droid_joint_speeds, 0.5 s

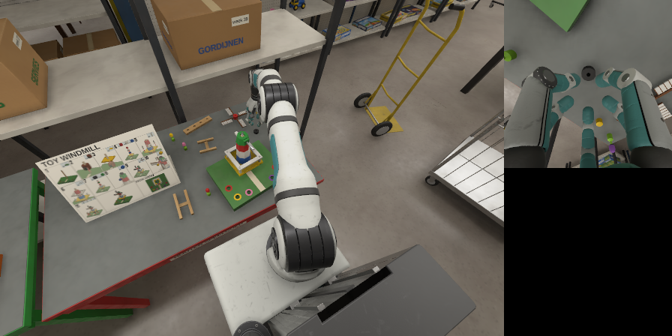R joints 21 69 50 0 60 -14, 732 -252 93, 0 0 -100, 99 -12 0, 44, tips 0 -30 147, 29 -9 146, 17 24 146, -17 24 147, -28 -9 146. Torso joints 734. Base. Camera 6 153 888, 49 -25 -83, -46 -89 0

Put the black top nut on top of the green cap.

[0.00, 0.03, -0.02, 0.00, 0.00, 0.00, 0.72, 0.000, 0.000, 0.000, 0.000, 0.000, 0.000, 0.000, 0.000, 0.000, 0.000, 0.000, 0.000, 0.000, 0.000, 0.000, 0.000, 0.000, 0.000, 0.000]
